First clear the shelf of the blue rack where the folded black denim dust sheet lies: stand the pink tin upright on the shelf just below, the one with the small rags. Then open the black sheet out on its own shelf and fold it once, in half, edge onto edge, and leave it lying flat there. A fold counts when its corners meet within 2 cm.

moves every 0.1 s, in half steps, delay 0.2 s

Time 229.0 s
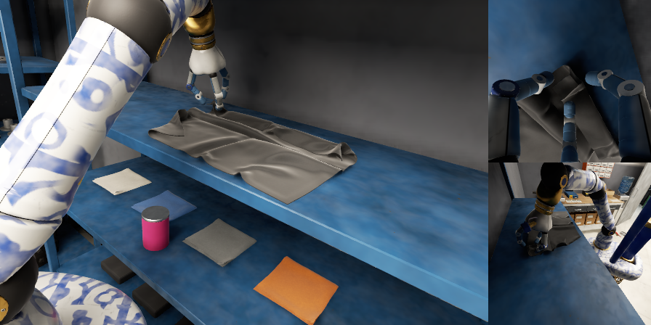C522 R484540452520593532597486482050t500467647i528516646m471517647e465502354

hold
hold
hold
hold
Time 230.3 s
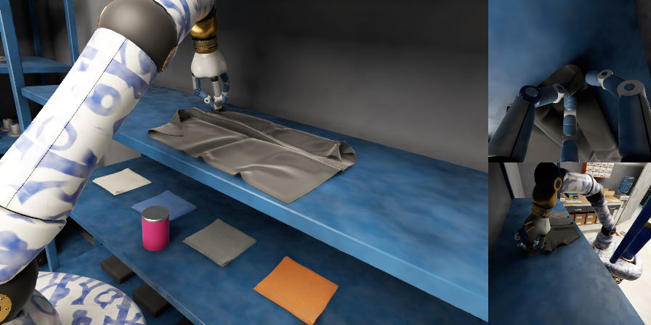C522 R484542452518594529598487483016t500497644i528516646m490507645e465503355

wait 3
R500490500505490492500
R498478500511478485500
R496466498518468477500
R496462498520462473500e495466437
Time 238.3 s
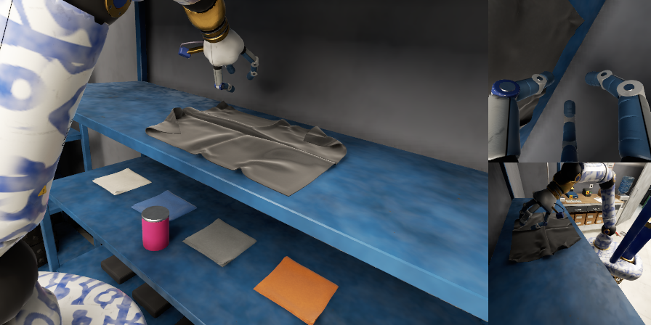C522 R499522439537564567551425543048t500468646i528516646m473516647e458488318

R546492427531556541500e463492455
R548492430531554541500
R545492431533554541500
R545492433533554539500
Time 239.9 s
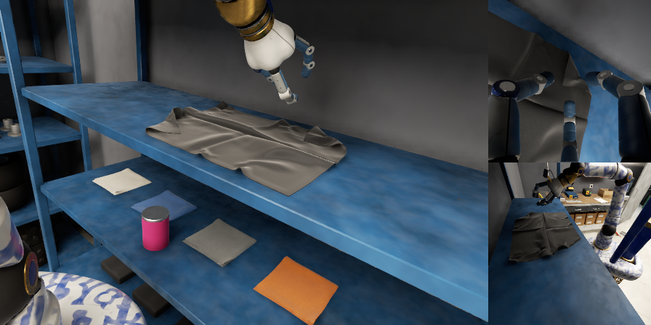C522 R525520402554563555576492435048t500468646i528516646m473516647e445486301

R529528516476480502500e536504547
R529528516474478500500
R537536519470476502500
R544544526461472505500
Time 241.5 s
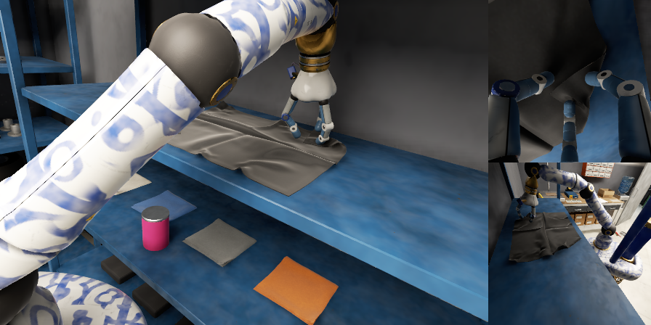C522 R543544412520596521597483483048t500468646i528516646m473516647e486507335

hold
R500500500t500504500m503498500
Rt500513502m509495502
Rt500518499m513492498
Rt500520497m514492497
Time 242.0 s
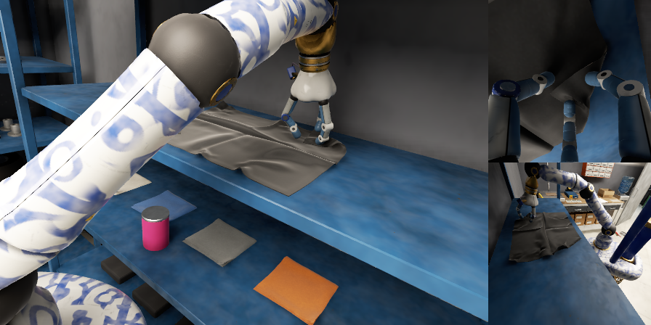C522 R543544412521596521597483482043t500472647i528516646m475514647e486507334

Rt500522493m516491494
Rt500517494m515492494
Rm514492494
hold
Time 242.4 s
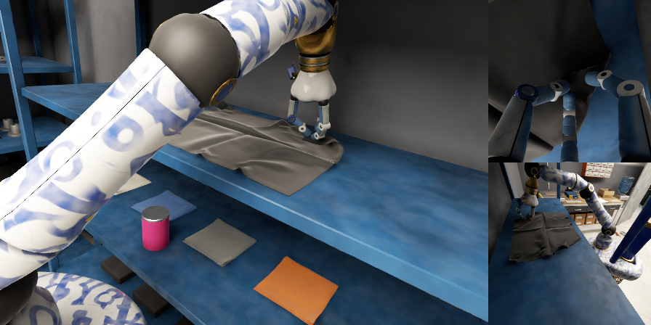C522 R543544412521596521597483482014t500497642i528516646m491506643e486507334

hold
hold
R498488500503498492500t500480503i492495500m488505502
R494476502503496484500t500475503i497498500m483508502
R490468499502496480500t500477503i500499500m482510502
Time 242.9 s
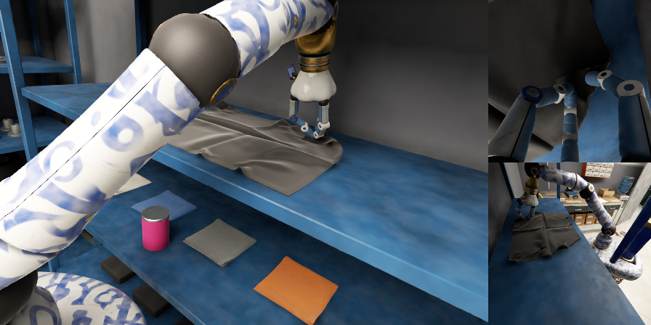C522 R543544412522595522597481483015t500495643i526516646m492505644e485506334

R490472501500496480500t500487501
R484482505490494475500i502501500
R475490508478494468500e465476507
R469492512473492464500e463480517
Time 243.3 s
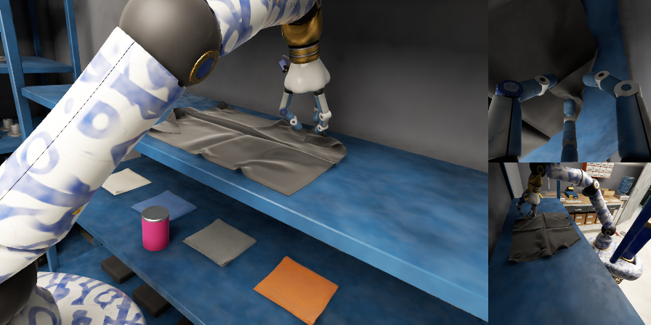C522 R541539412536591521593466487043t500471646i526515647m475515646e478501331

R469494512471492464500e462482523
R473496508474494470500
R481496507482496479500
R492498503489498489500
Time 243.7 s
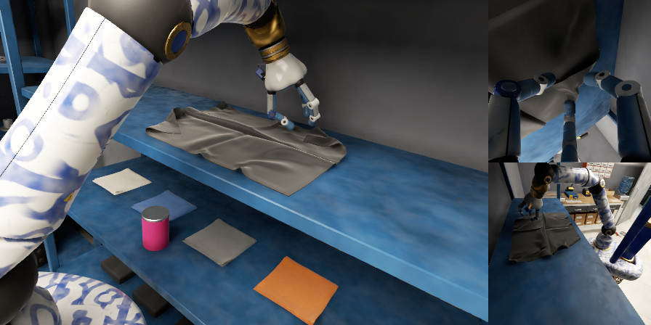C522 R535537414557582507582443500044t500470646i526515647m474515646e471497335

hold
hold
hold
R508512501
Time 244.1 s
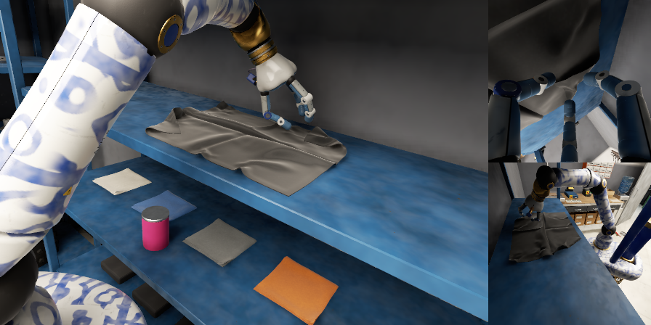C522 R534537415561579503579439504044t500470646i526515647m474515646e470497336

R518524501
R526524500
R526518498
R526510496
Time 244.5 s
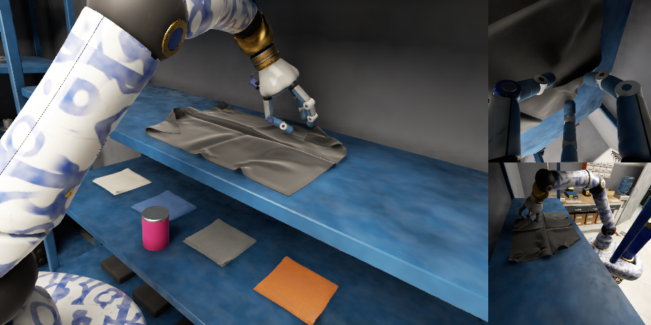C522 R537540415561579503579439504044t500470646i526515647m474515646e472498337

R529504494
R531500492
R529502490
R529502490
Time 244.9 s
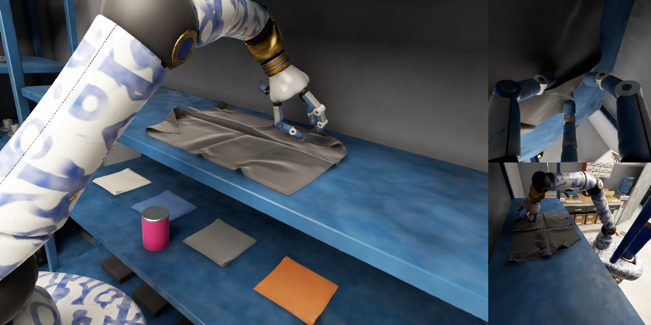C522 R543542414561579503579439504044t500470646i526515647m474515646e474500337

R527500492
R516500495
R506500498
hold
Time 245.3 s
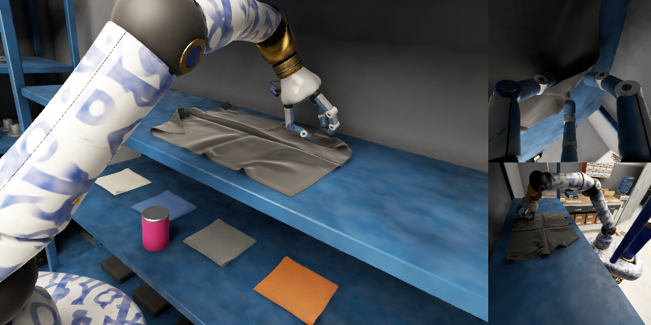C522 R548542412561579503579439504044t500470646i526515647m474515646e476501337

hold
Rt500502500i498499500m502499500
Rt500504500i496498500m503498500
Rm503498500
Rt500504500i496498500m503498500
Rt500504500i496498500m503498500
Rt500504500i496497500m503498500
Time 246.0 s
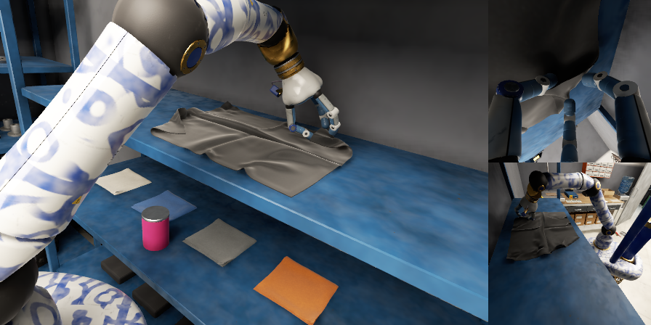C522 R548542412561579503579439504037t500474646i523513647m476514646e476501337

Rt500504500i496497500m503498500
Rt500504500i496497500m504498500
Rt500504500i496498500
Rt500504500i495498500m504498500
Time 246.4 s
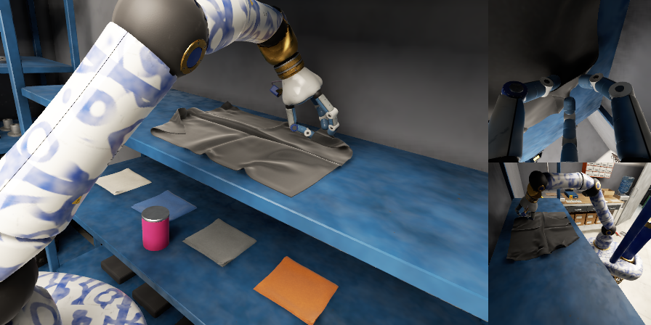C522 R548542412561579503579439504028t500479646i518510647m480511646e476501337

Rt500504500i495498500m504498500
Rt500504501i495497500
Rt500504501i495497500m504498501
Rt500504500i495497500m504498500
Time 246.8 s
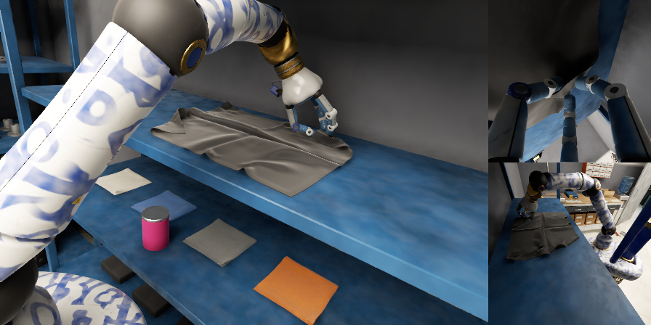C522 R548542412561579503579439504018t500484646i513508647m484509646e476501337

Rt500506500i495497500m504498500
Rt500506500i495497500m505497500
Rt500505500i495497500m504497500
Rt500506499i494496499m505497500
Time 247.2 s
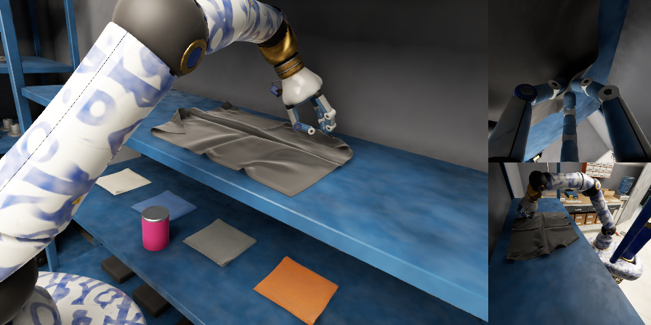C522 R548542412561579503579439504008t500488647i508505647m488507647e476501337

Rt500507499i493495499m505497500
Rt500504499i497497498m505497500
Rt500503498m506496499
Rm507496499
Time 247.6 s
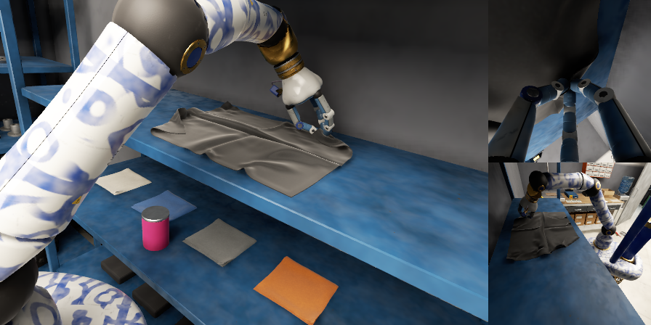C522 R548542412561579503579439504002t500491649i507505650m492505648e476501337

Rt500511495i488492493m510494494
Rt500524486i473483479m524486480
Rt500534476i462477463m535479463
Rt500536472i460475456m538477457
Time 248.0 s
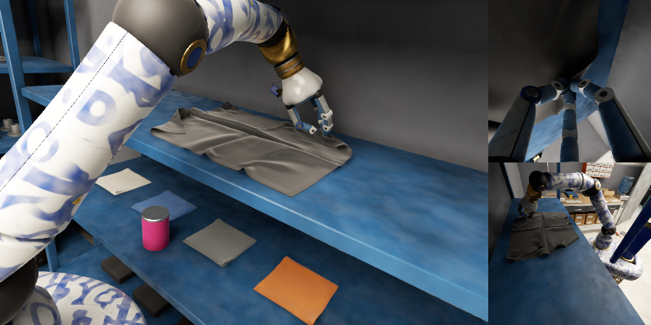C522 R548542412561579503579439504000t500492648i505505648m495505648e476501337

Rt500535473i461475457m537477458
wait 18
R502488500498490498500
R504476500494480498500
R506470498492476499500
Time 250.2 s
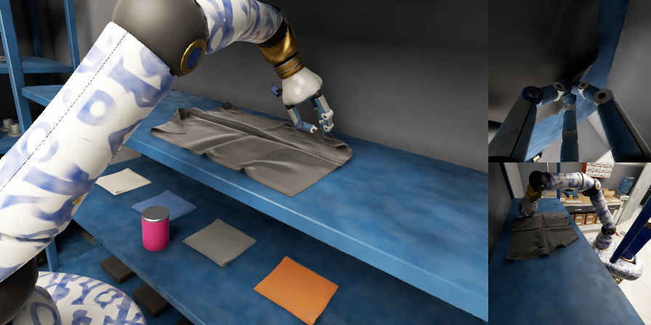C522 R549541413561579504579439506000t500493647i503506647m494504648e476501337

R510472499492474499500
R514478501492474499500
R516484501492474497500
R520492504492474497500
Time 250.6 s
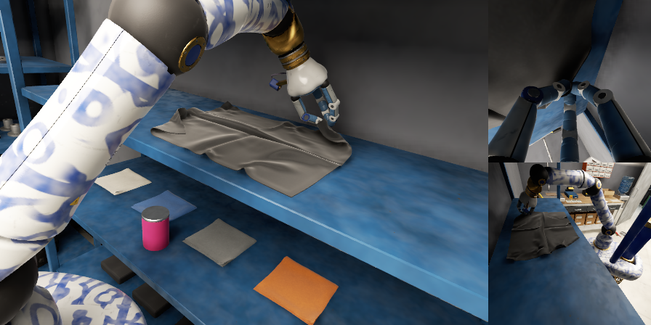C522 R550536413561579510576439522000t500493647i503506647m494504648e476500335

R522494504492474497500
R522494502492474497500
R520494502494474498500e519510489
R520494502494474498500e521512492
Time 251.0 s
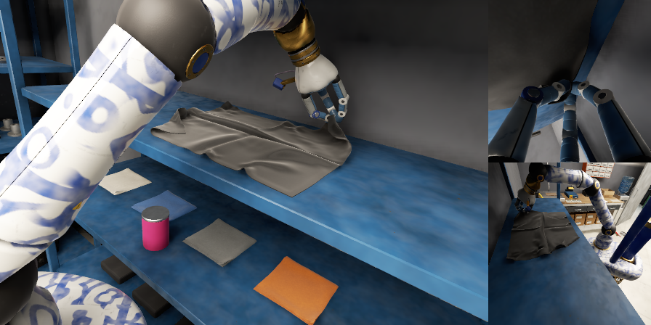C522 R555534414559579517568440542000t500493647i503506647m494504648e479502333

R522496504492474497500e520514496
R522500504492476497500
R520506504494478500500
R520510502494478502500
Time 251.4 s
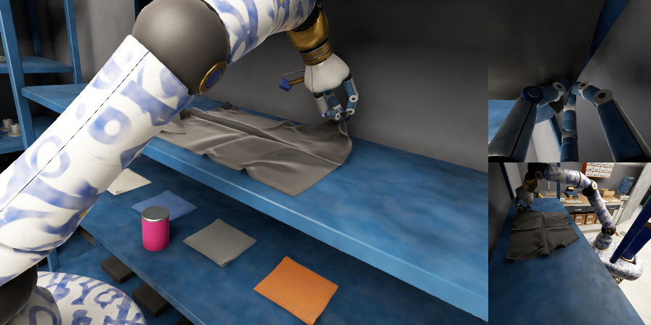C522 R559533415556579524558442557000t500493647i503506647m493504648e484505332

R520514504494478502500
R518514503494478502500
R518514501494478502500
R520516502492478501500
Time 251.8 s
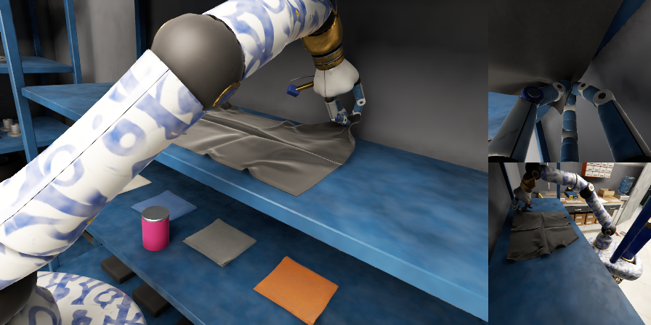C522 R563536416551581529548445568000t500493647i502506647m493504648e488508333

R520516506492478501500
R518514505494480502500
R516512503494484502500t500533475
R510508501496490502500
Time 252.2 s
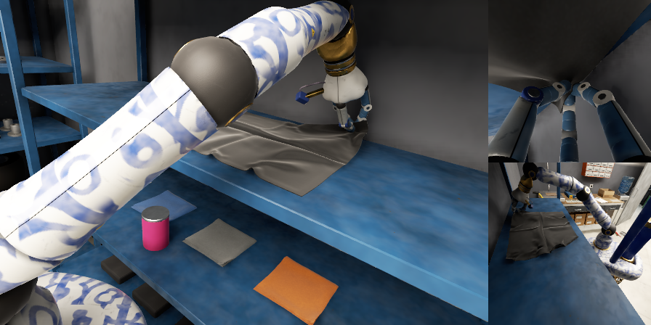C522 R566539416546583532539449577000t500494647i501507647m492504648e491512334

hold
hold
hold
hold
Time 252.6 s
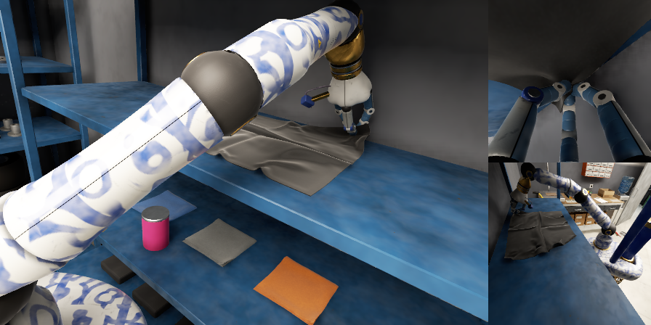C522 R568541417543584532534452581000t500494647i501507647m492504648e493516337

hold
hold
Ri466472459
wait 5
Ri467473460
Rt500524482i473477470m534483469
Rt500503494i495490490m513495488
Rt500484499i518503499m491508497
Rt500480501i524506501m487511499
Rt500478503i527508503m485513501
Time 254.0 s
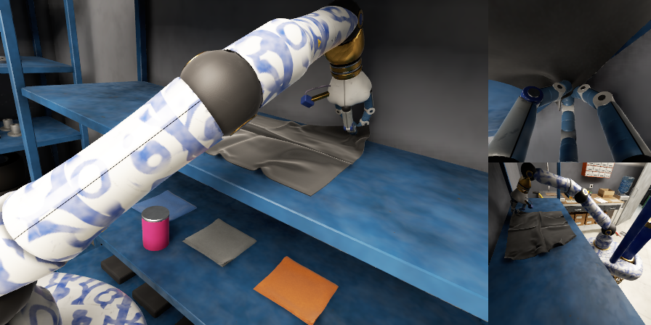C522 R568541417543584532534452581001t500493645i499508644m490502647e493515337

Rt500490502i514505502m490507502
Rt500498501i505501501m497502501
Rt500501500
Rt500505498i494497498m506496498
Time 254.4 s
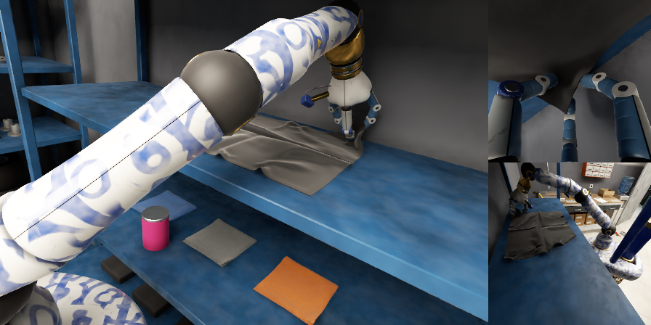C522 R568541417543584532534452581039t500472647i523514646m477513646e493515337

Rt500501500i499499500m501500500
hold
hold
hold
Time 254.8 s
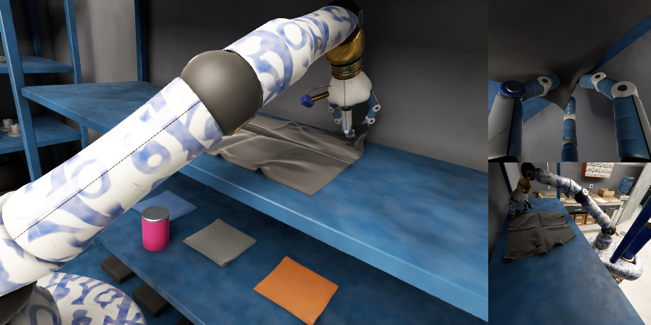C522 R568541417543584532534452581034t500474647i522512646m479512646e493515337

Rm499500500
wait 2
R517500493t500496500i503502500m496502500
R535498487
R544490481504500496500i503502500
R536478479505498492500
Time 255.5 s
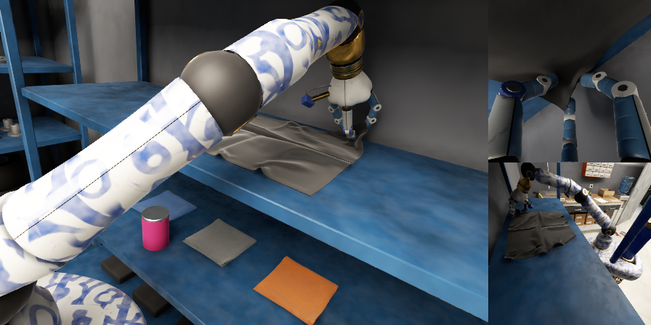C522 R569540416543584532534452581037t500473647i523513647m477513647e493516338

R508464477503490486500
R477458480498482480500
R441460479488470477500e471442413
R415468481482462479500e462444419
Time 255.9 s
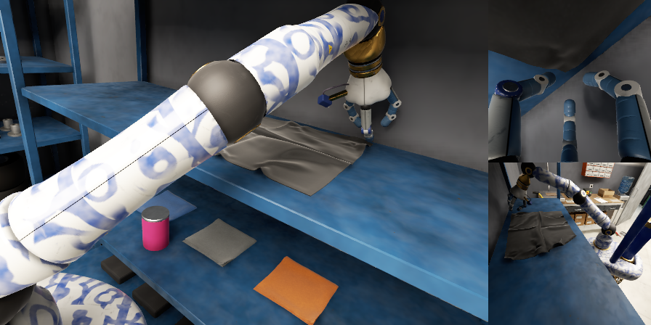C522 R575535412547580536527448581044t500470647i526515647m474515647e493514332

R405478487479456482500
R405484489481452486500
R408490491489450493500
R416496493494448498500
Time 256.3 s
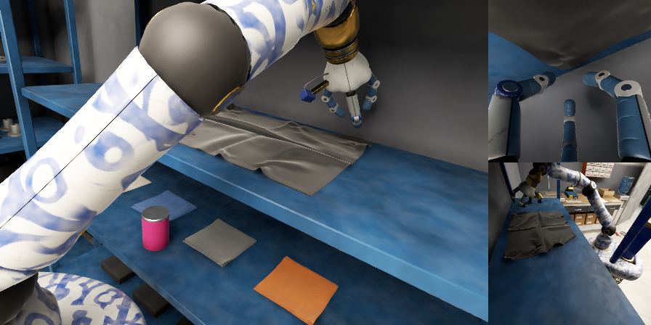C522 R558530409549578540495457590044t500470647i526515647m474515647e484503316

R420500496498446502500e509510442
R422500498500446506500
R424500498499446508500
R424500498501446508500
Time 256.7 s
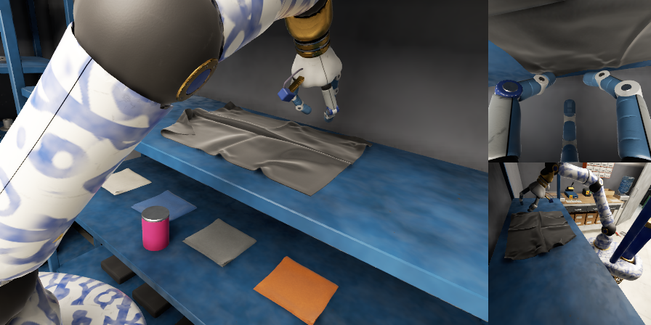C522 R539529408535578552461462584044t500470647i526515647m474515647e483503304

R424502498501444510500
R426502496499444514500
R430502499497446516500
R432502503497448516500e544540524
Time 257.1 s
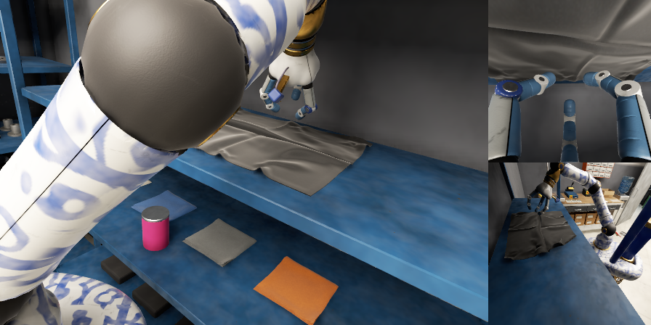C522 R523530407509580560434460563044t500470647i526515647m474515647e489509299

R432502503495448518500
R432502503492448519500
R434504503488448519500
R438504503487450517500
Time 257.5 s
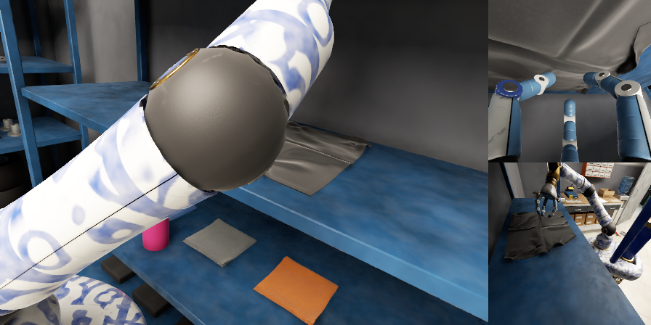C522 R507530407478581554420453538044t500470647i526515647m474515647e497516305

R450502504487460513500
R462502503487470509500
R478500500492484505500
hold
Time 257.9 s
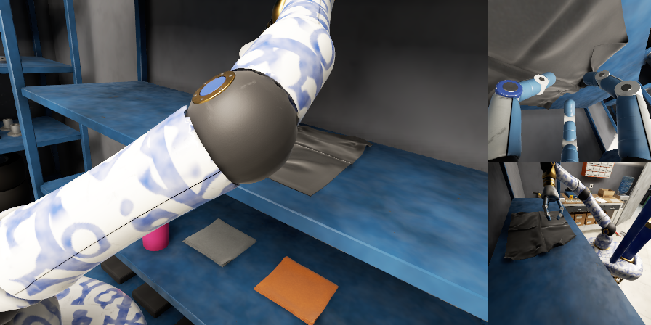C522 R495531407456582537416448516044t500470647i526515647m474515647e499518317

hold
hold
R477508518494490506500t500498500i502501500m498501500
R453518536485480511500t500497500i503502500
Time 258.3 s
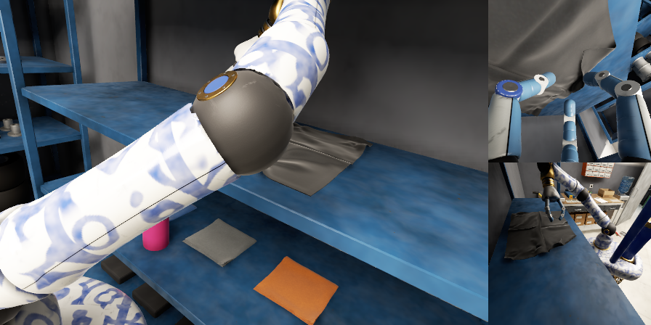C522 R493531406453582532417447514044t500470647i526515647m474515647e499519318

R434526555479474514500m498501500
R423530558477472514500
R430532545481478511500
R446530528489486507500e496522546
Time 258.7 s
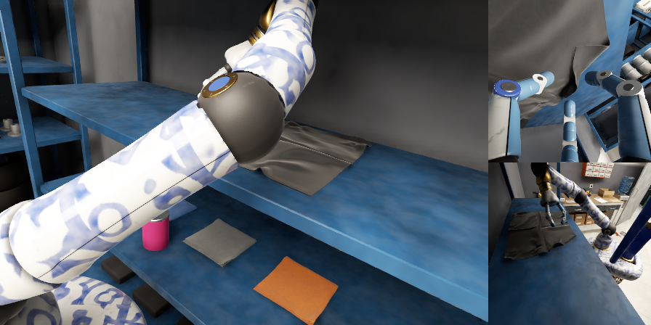C522 R482535414443581516419441508049t500467647i528516647m472516647e497522337

R459522509e507516513
R464514501500498502500e507506492
R466506495
R471502488
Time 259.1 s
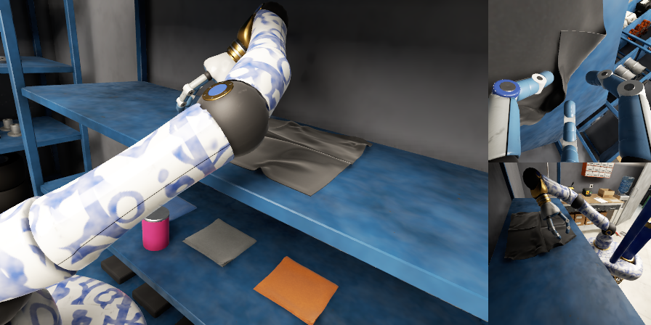C522 R471540419439579504421438505050t500467647i529517647m472516647e497524342

R484500479
R494498473
R500498480
hold
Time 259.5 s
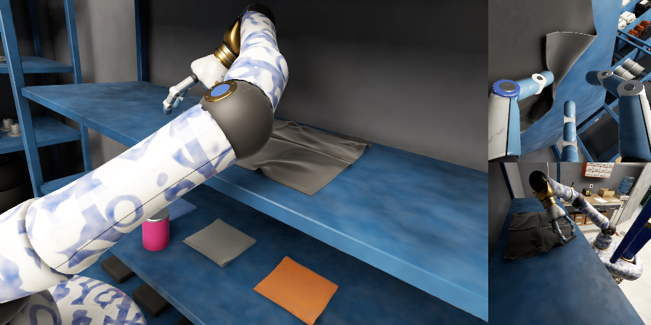C522 R466541416439579505421438505050t500467647i529517647m472516647e499523337

hold
hold
hold
R511500507499500492500t500503500i497498500m502499500
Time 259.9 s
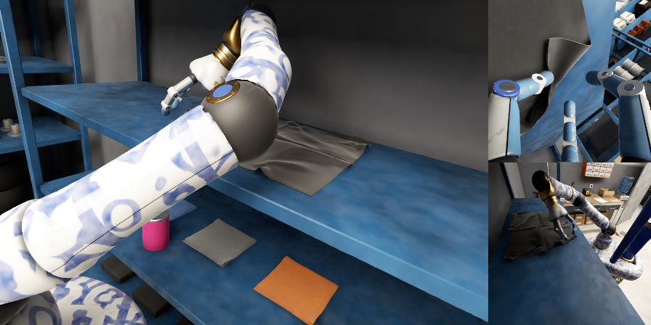C522 R466541414438579505422438505050t500467647i529517647m472516647e499523336

R523500516499500484500t500505498i495497498m505497498
R516500521500498480500t500503500i498499500m502499500
R506502525500498480500i499500500
R498504528500496480500
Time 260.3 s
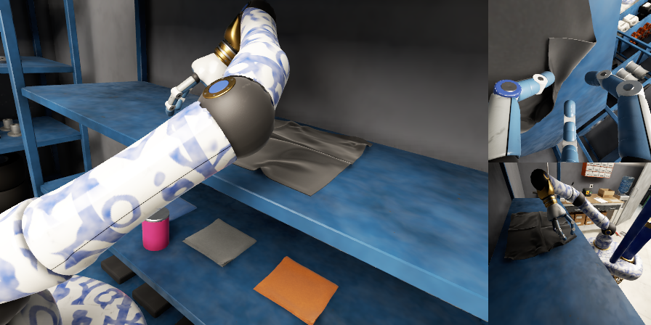C522 R469541416444583504417444505043t500470646i526515646m475515646e496521340

R494506530502496478500
R490508529502496480500
R490506525501496482500
R495502516
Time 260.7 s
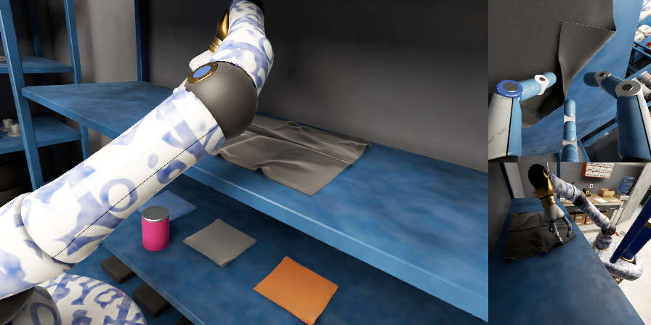C522 R469542422456590503410456502044t500470647i526515646m474515647e491518346

R498500506
hold
R500500500500500498500
hold
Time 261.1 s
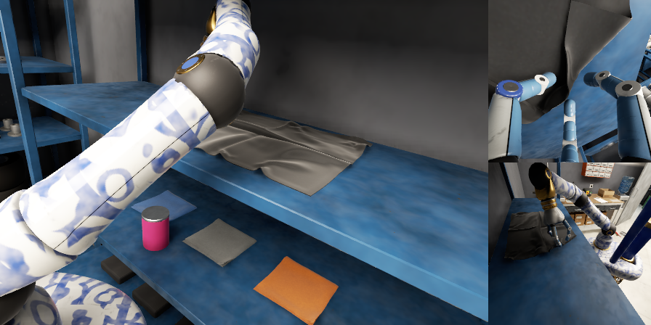C522 R468543425462592503408462501044t500470647i526515646m474515647e489517348

hold
hold
R498500502t500504500i498499500m503498500
R498502504t500506500i496498500m505497500
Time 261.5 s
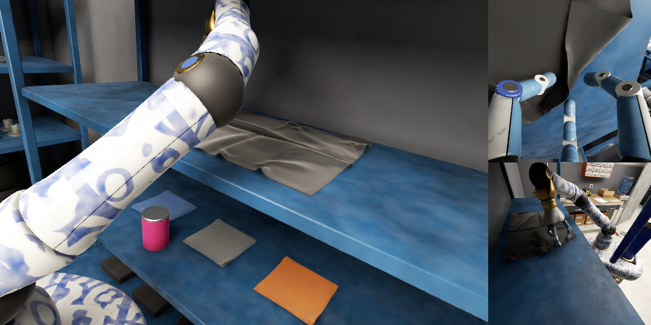C522 R468543425463593503407463501044t500470647i526515646m474515647e489517348

R498502504t500506500
R498502504t500506500i496497500m505497500
R498502504t500506500i496497500m505497500
R498504502t500506500i496497500m505497500
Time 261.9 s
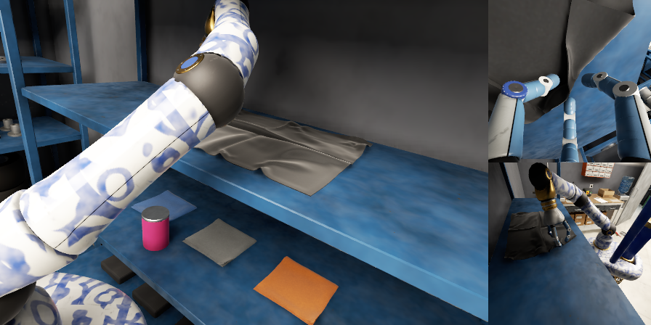C522 R467543426463593503407463501033t500477647i522513646m479512647e488517349

Rt500506500i496498500m505497500
R500502500t500506500i496498500m505497500
R500502500t500506499i496498500m505497499
Rt500506499i496498500m505497499
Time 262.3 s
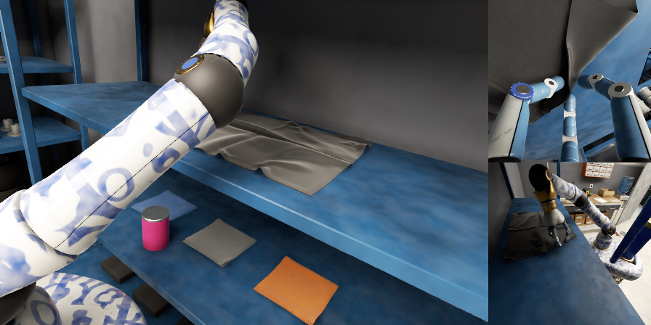C522 R467544426463593503407463501020t500485647i518510646m484509647e489518349

R500502498t500506500i496498500m505497500
Ri496498500
Rt500504500i496497500m504498500
Rt500505500i496497500m505497500
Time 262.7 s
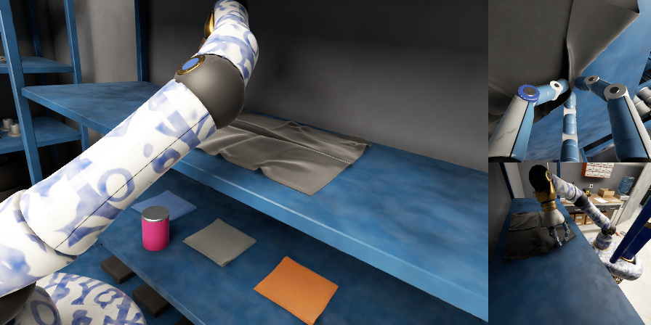C522 R467545426463593503407463501008t500492647i513508647m490506647e489518349

Rt500506500i495497500m505497500
Rt500506499i495497499m506497499
Rt500507498i494497499m503498498
Rt500504498i493497499
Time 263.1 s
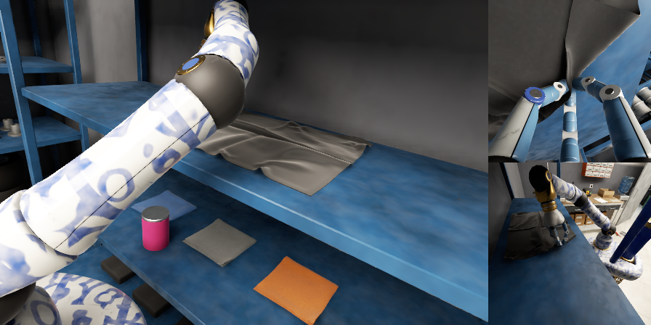C522 R467545426463593503407463501004t500494649i511506648m491507649e489518349

Rt500505497i496498498m505496497
Rt500517490i481489487m521487486
Rt500529480i468482472m534479471
Rt500536472i461477460m541475458
hold
Ri463478462
hold
